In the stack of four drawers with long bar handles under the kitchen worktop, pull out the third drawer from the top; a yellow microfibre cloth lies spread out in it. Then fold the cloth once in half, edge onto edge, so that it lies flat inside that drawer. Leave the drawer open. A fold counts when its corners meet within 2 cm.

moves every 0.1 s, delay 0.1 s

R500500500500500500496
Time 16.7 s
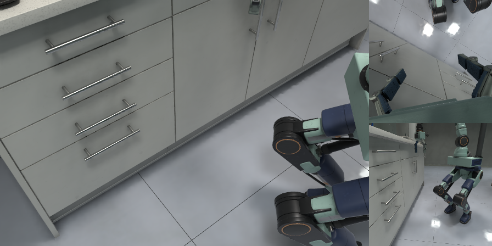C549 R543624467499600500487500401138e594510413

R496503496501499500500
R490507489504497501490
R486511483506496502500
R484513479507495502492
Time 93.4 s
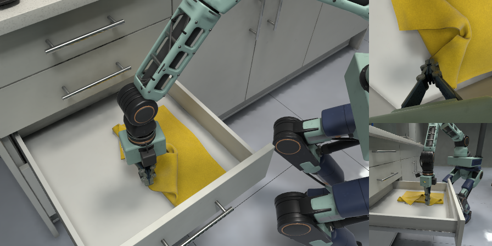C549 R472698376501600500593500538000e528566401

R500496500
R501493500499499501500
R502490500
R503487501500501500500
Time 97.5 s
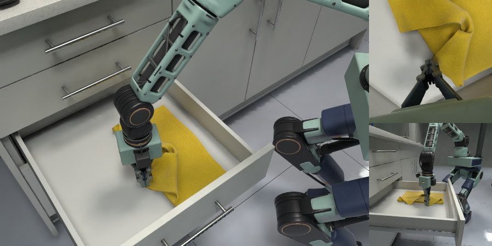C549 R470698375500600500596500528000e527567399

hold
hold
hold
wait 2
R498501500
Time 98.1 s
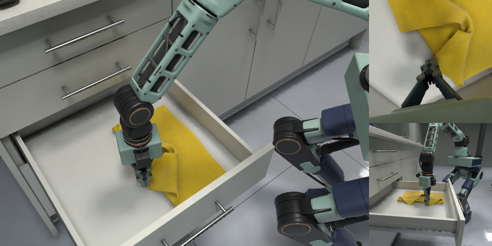C549 R470698375500600500596500528000e527567399

R496501499
R494500499
R493500498
R492501497
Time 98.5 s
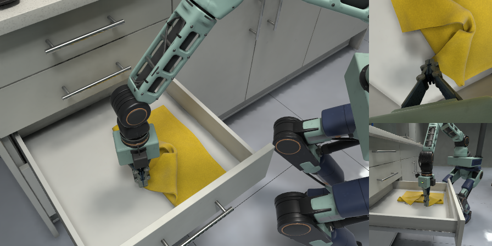C549 R469698375500600500596500528000e527568399

R492501497
R492501498
R492501497
R493501497
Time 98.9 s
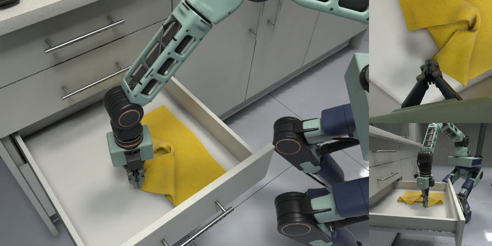C549 R465698374500600500596500528000e526571398

R494501498
hold
hold
hold
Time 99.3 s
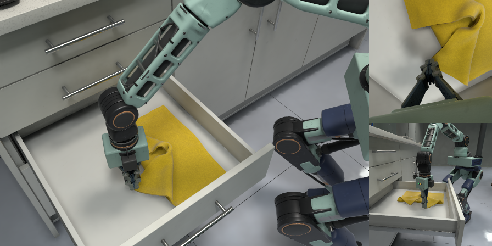C549 R463698373500600500596500528000e525573397

R500497500
R500493500500500500514
R501490500
R503489501500500500533
R506490502
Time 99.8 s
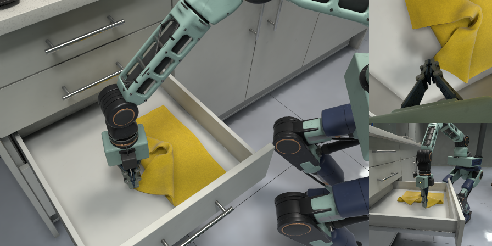C549 R463696373500600500596500528005e526571398

R508492503500500500525
R507497503
R505500502
R503502501
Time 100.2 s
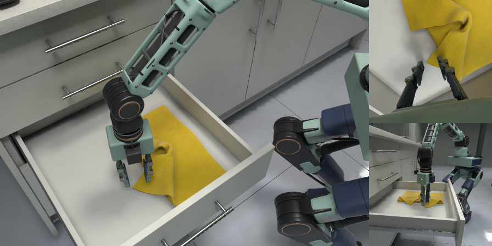C549 R466693374500600500596500528042e528566399

R501500501
hold
R500500500
hold
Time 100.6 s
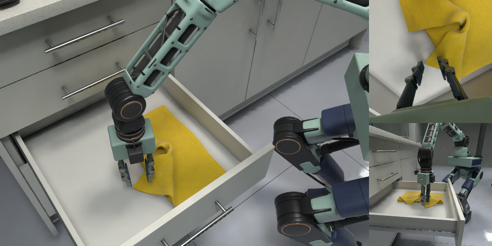C549 R467693374500600500596500528042e528566399

R501502499
R502504499
R503505498
R503505498
R503504498
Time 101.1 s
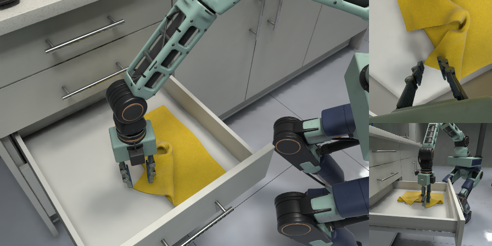C549 R468694374500600500596500528042e527566399

R502504499
R500504499
R499504500
R500504500
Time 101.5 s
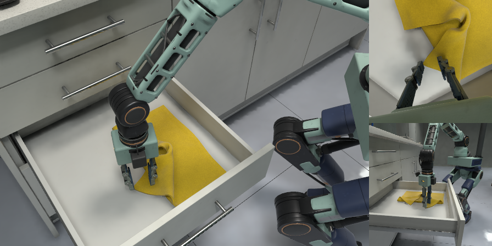C549 R469696373500600500596500528042e527567398

R500504500
R500504500
R500500500
hold
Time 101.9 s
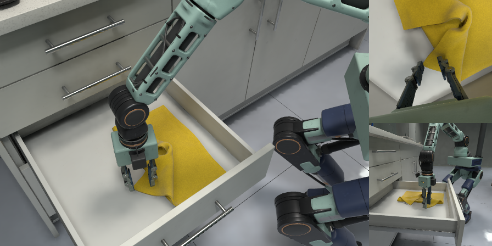C549 R468697373500600500596500528042e527568398

hold
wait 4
R500501500
R500502500500500500495
R500503500
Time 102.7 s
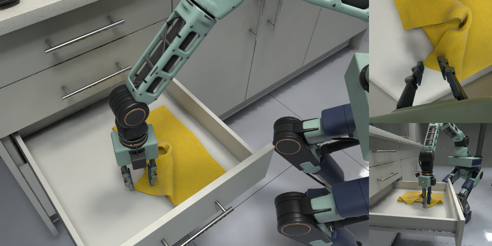C549 R468697373500600500596500528042e527568398

R501503500500500500490
hold
R501502500500499501494
R502502501
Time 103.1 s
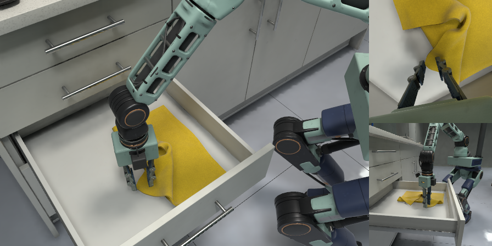C549 R469697373501600500596499528030e527568398

R502502501500500500495
R502503501
R501503500500500500495
R502503500
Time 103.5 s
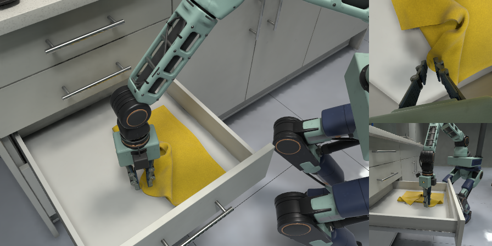C549 R469698374501600500596499528021e527568398

R502503500500500500494
R502503501
R502503501499500500497
hold
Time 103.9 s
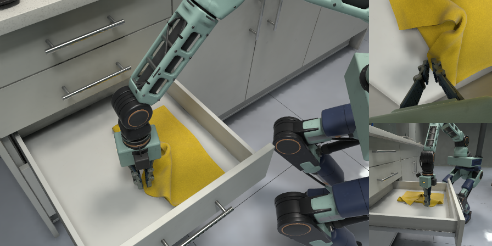C549 R470698374501600500596499528009e527568398

R501502500500500501495
R502503500
R501503500
hold
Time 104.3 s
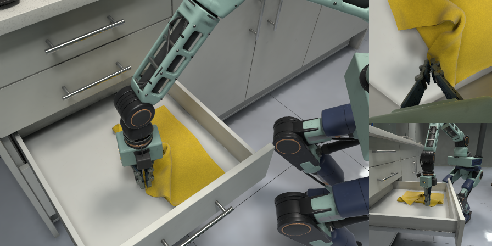C549 R471698374500600500596500528004e527567398

hold
hold
R500499500
R501497501499500499500
R502493501
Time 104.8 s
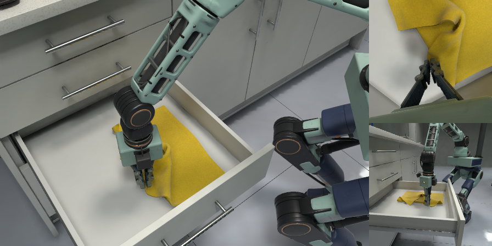C549 R471698374500600500596500528004e527567398

R502488500
R504483501500501500500
R505482502500502500500
R508483502500503500500
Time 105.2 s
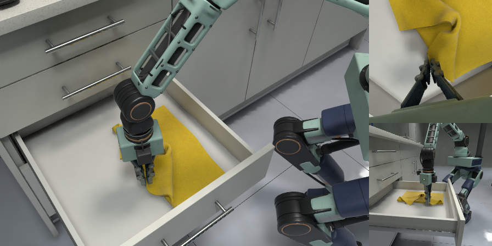C549 R472693374501600499596500527004e529563400

R510483501500503500500
R513483502500504500500
R516484502500504499500
R518485503500505499500
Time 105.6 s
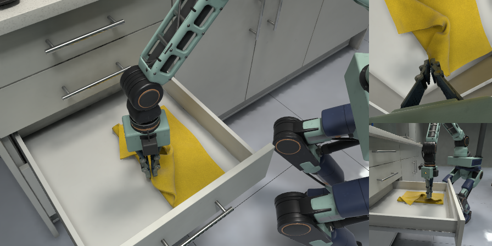C549 R476685375500600499597500523004e533554400

R518487503500505500500
R519489504500505500500
R521491504500506499500
R521493504500506499500
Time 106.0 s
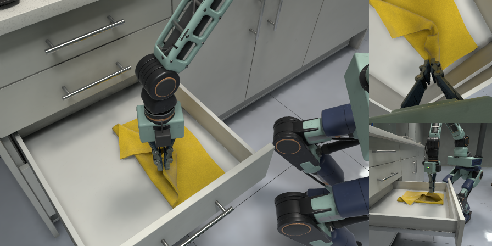C549 R485680376500600499599500516004e538546401

R521495504500506499500
R519497504500506500500
R516499503500505500500
R509500501500503499500
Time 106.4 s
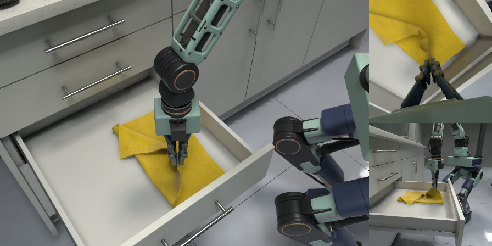C549 R494677378500600499600500507004e543539401

hold
R500500500
hold
hold
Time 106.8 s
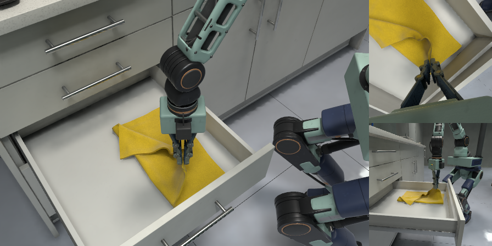C549 R496677378501600499600499505004e544539401

hold
hold
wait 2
R508501502500503500500
R516502503500504501500
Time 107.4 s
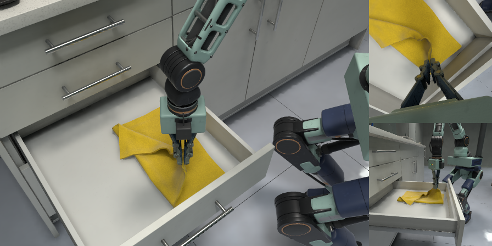C549 R496677378501600499600499505004e544539401

R518503503500505501500
R518505504501506500500
R518508504500506499500
R518510503500505499500
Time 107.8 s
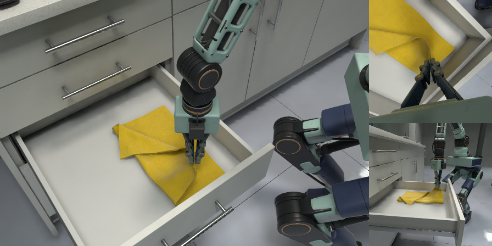C549 R503679379500600499600500498004e546536399

R517512503500504500500
R516513502500504500500
R514513503500504500500
R511513502500504500500
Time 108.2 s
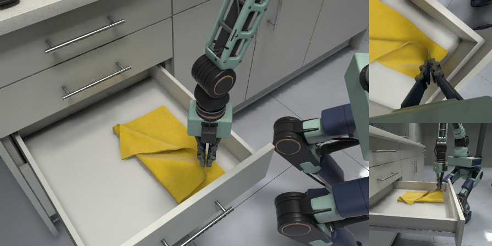C549 R512684381500600499600500491004e546536397

R509513502
R507513501500502500500
R505513501500502500500
R504512501
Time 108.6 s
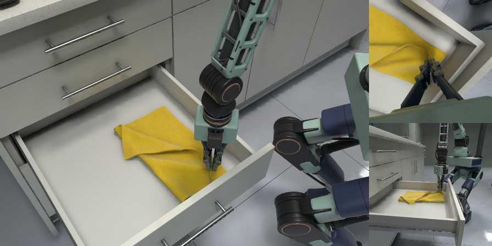C549 R515690381500600499599500487004e544538395

R502507500
hold
hold
hold
R501503500
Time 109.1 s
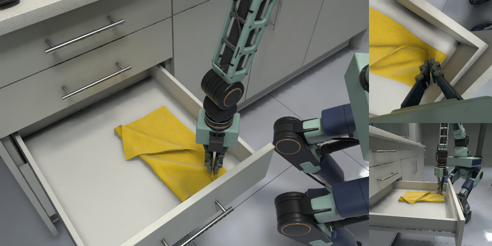C549 R516693381500600499599500487004e542540394

R503506500
R503507500
R502505500500500500515
R501503500500500500507
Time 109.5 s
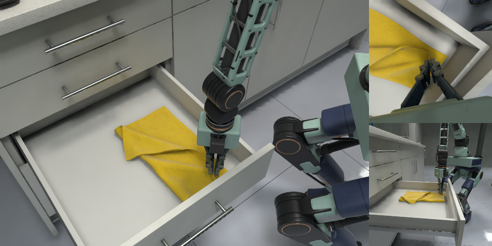C549 R517695381500600499599500487004e541542393

hold
hold
R500500500500501500513
hold
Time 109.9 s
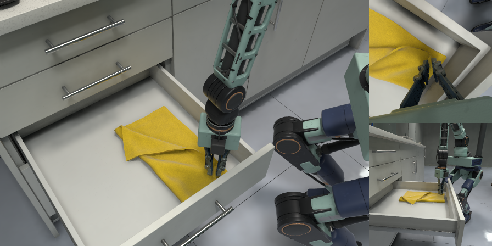C549 R517695381500600499599500487011e541542392

hold
hold
hold
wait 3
R499494500
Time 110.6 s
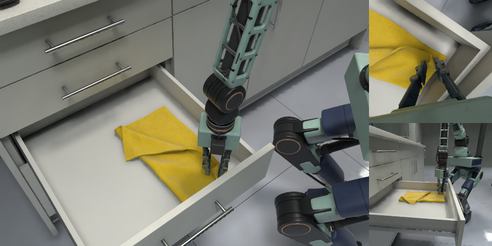C549 R517695381500600499599500486024e541542392

R499487500501499499500
R498481500
R497477500500500500500
R495474501
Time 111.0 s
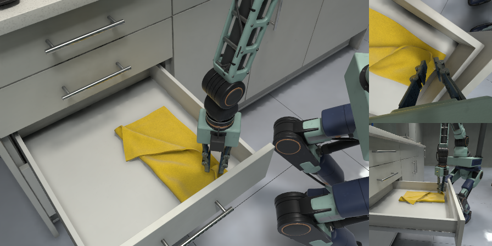C549 R517692381501600500599499487024e543539394

R493475500
R495484500
R498495500
hold
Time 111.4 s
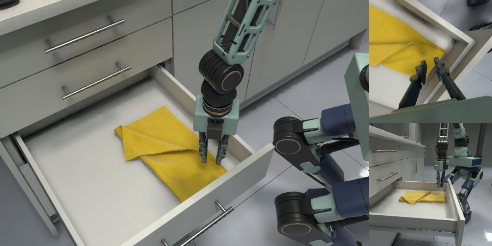C549 R514681381500600500599500487024e549533397

hold
R493499501500507500500
R485497503500515500500
R482497504500518500500
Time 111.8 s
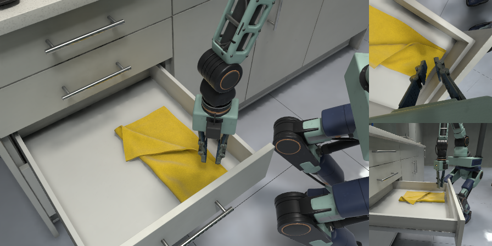C549 R514681381500600500599499486024e549533397

R483497504500518500500
R484498504500518500500
R484499504500518500500
R483500504500517500500
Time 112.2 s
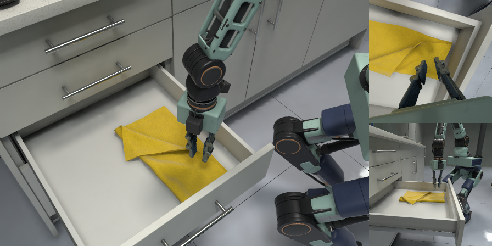C549 R506679383500600500590499457024e547534397

R483500504500517500500
R483500503500518501500
R483501503500518501500
R482501503500518500500
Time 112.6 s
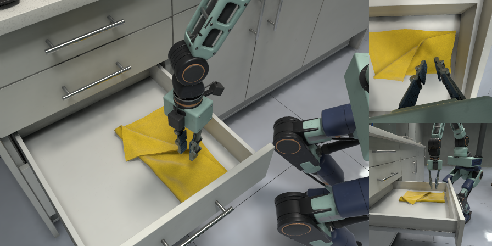C549 R499679384500600499576499435024e545537396

R483501503500518500500
R483501503500518500500
R483502503500517501500
R483504504500517501500
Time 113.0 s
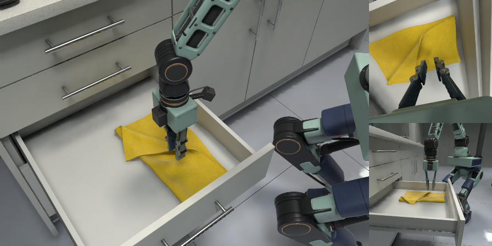C549 R491680385500600499555499416024e542540394

R483504504500518500500
R483504505500518500500
R484504504500518500490
R485504504500517501500
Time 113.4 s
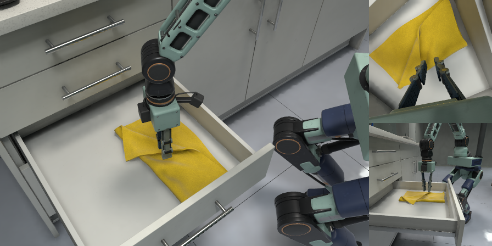C549 R484681386500600499531499405024e539545393

R484505504500517501486
R483506504500517500500
R483507503500518500493
R483507503500518501500
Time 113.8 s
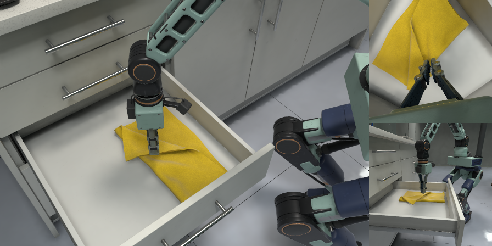C549 R476683388500600499505499400006e535550391

R483507504500518501500
R483509505500517500500
R482510504500517500500
R483510504500518500500
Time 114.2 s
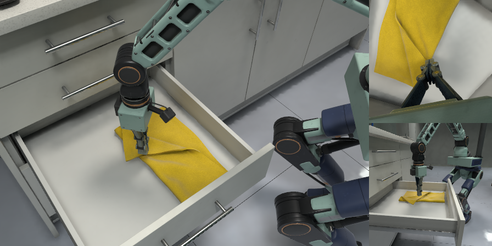C549 R468687389500600499478499403000e531557390

R483509504501518501500
R483509504501518501500
R484510503500516501500
R490507503500510501500
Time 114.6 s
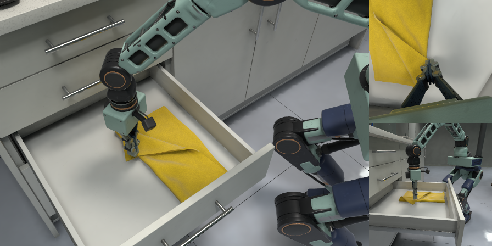C549 R461691390500600500452500412000e528566388

hold
hold
hold
hold
